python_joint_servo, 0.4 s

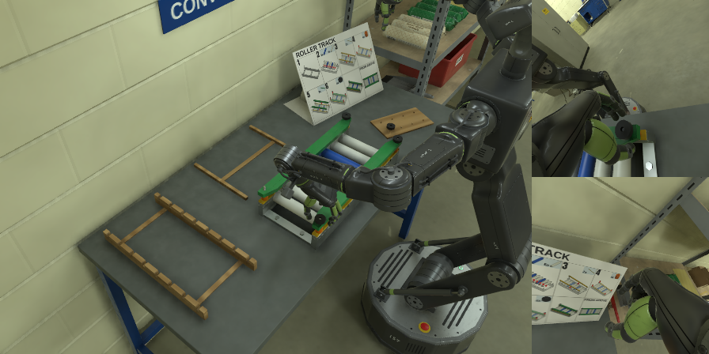R joints 110 42 -90 90 -113 101 -98, 563 -264 353, 0 0 -100, 77 -64 0, 34, tips 15 13 124, 15 81 126, 6 44 74, -10 40 66, -21 39 60. L joints 86 84 -98 85 107 -111 -153, 280 520 128, 0 0 -100, 91 42 0, 47, tips 16 -16 124, 24 -78 125, 7 -79 125, -10 -40 63, -22 -40 57. Torso joints 473. Base. Camera -157 1305 1156, 45 -55 -70, -77 -63 0
right.servo_j([1.919, 0.730, -1.566, 1.576, -1.964, 1.758, -1.709])
right.gripper.move(0.034)
right.move_thumb(0.015, 0.013, 0.124)
right.move_index(0.015, 0.081, 0.126)
right.move_middle(0.006, 0.044, 0.074)
right.move_ring(-0.010, 0.040, 0.066)
right.move_little(-0.021, 0.039, 0.060)
left.servo_j([1.496, 1.468, -1.704, 1.482, 1.866, -1.945, -2.665])
left.gripper.move(0.047)
left.move_thumb(0.016, -0.016, 0.124)
left.move_index(0.024, -0.078, 0.125)
left.move_middle(0.007, -0.079, 0.125)
left.move_ring(-0.010, -0.040, 0.063)
left.move_little(-0.022, -0.040, 0.057)
torso.move(0.473)
base.move(0.000, 0.000, 0.000)

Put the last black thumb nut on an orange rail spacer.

right.servo_j([1.927, 0.729, -1.572, 1.574, -1.959, 1.757, -1.710])
right.move_index(0.015, 0.080, 0.126)
right.move_ring(-0.010, 0.040, 0.065)
left.servo_j([1.741, 1.480, -1.851, 1.553, 1.966, -1.991, -2.486])
left.gripper.move(0.046)
left.move_thumb(0.016, -0.015, 0.124)
left.move_middle(0.007, -0.078, 0.125)
left.move_ring(-0.010, -0.040, 0.066)
left.move_little(-0.021, -0.040, 0.059)
torso.move(0.471)
